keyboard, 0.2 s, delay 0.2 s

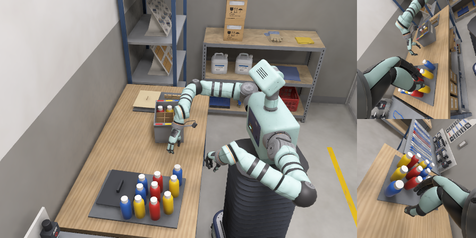R -28 1091 1204, 7 99 11, -59 13 -80, 44, tips 12 11 105, 18 68 105, 3 67 106. L 138 966 940, -5 100 3, 60 6 -80, 12, tips 12 -27 105, 17 -52 105, 4 -51 106. Base. Camera 1307, -1 60 80, 100 1 0

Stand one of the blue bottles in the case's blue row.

R> d1 f22 s14 q2 L> x1
